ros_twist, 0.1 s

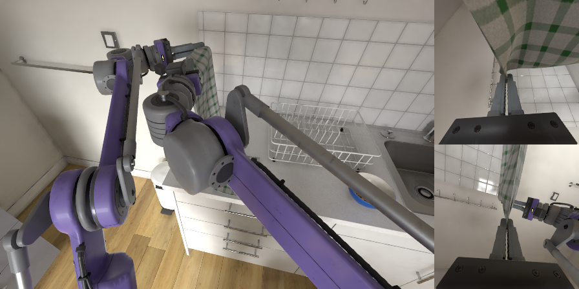R 516 200 496, 98 20 -4, -20 96 -18, 3. L 701 223 472, 62 -79 5, 0 -6 -100, 3. Camera 37 18 707, 71 16 -69, 22 -98 0

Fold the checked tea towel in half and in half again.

right_twist: {linear: {x: 0.002, y: 0.084, z: -0.102}, angular: {x: -0.01, y: 0.12, z: 0.29}}
right_gripper: {position: 0.000}
left_twist: {linear: {x: 0.000, y: 0.100, z: -0.107}, angular: {x: 0.36, y: 0.04, z: 0.02}}
left_gripper: {position: 0.005}
